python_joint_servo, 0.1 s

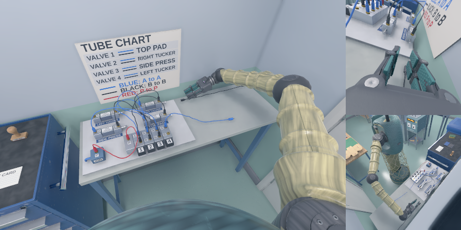R joints 80 47 69 52 -9 -76 62, 878 -376 80, 0 91 -42, 100 4 8, 28. Torso joints 766. Base. Head -18 47. Camera 127 -26 764, 65 -21 -73, -31 -95 0
arm.servo_j([1.397, 0.817, 1.205, 0.912, -0.150, -1.330, 1.083])
arm.gripper.move(0.028)
torso.move(0.766)
base.move(0.000, 0.000, 0.000)
head.move(-0.314, 0.820)

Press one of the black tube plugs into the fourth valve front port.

arm.servo_j([1.362, 0.777, 1.219, 0.815, -0.093, -1.372, 1.119])
